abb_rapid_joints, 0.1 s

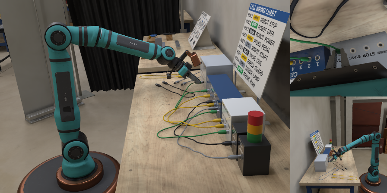R joints -22 -3 115 -32 25 42, 727 217 60, 73 5 -68, -8 100 0, 14. Base. Camera 674 -1350 608, -14 92 -37, 99 12 -8
MoveAbsJ [-22.2,-2.6,115.5,-32.3,24.9,42.2], vmax, fine, tool0;
g_MoveTo 13.6;
Set_base [0.0,0.0,0.0];

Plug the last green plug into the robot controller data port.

MoveAbsJ [-22.0,-2.0,115.0,-32.2,24.7,42.0], vmax, fine, tool0;
g_MoveTo 0.5;
Set_base [-0.1,0.1,0.0];
